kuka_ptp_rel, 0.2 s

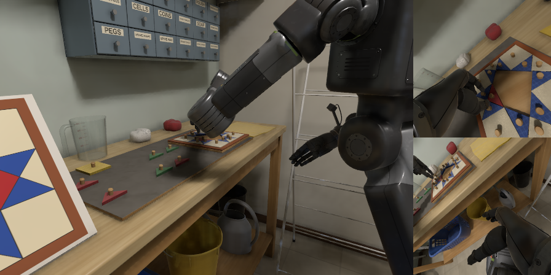R joints -16 26 -28 118 43 -45 57, 255 -9 -9, -21 87 -45, 91 0 -42, 96, tips 15 -12 123, 21 106 124, 4 106 125, -13 107 122, -28 104 102. L joints 33 35 -36 99 14 -89 63, 520 286 70, 1 0 -100, -85 -53 0, 11, tips 15 -28 125, 15 -65 125, 7 -44 74, -10 -40 66, -21 -39 60. Torso joints 396. Base. Camera -390 665 305, 88 -39 -26, -41 -91 -1

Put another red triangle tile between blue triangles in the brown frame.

R: PTP_REL {A1 -0.02, A2 -0.01, A3 0.02, A4 0.10, A5 -0.06, A6 -0.08, A7 0.07}
L: PTP_REL {A1 -4.73, A2 6.34, A3 2.67, A4 6.69, A5 2.80, A6 0.08, A7 1.50}
L: GRIP(11.4)
